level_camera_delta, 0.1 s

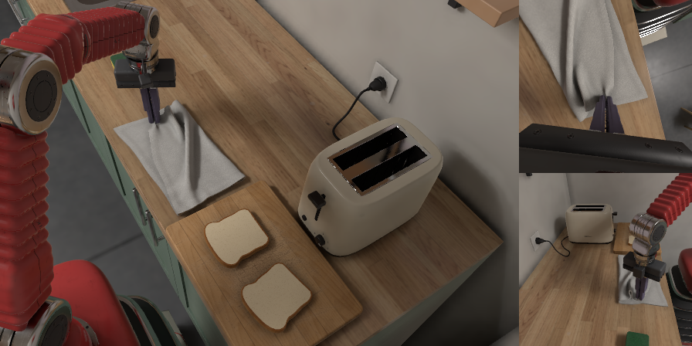R -216 869 805, 0 100 0, -100 0 -8, 3. Camera 891, 4 80 59, 100 -5 0

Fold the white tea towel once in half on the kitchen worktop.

R499496499500500500497
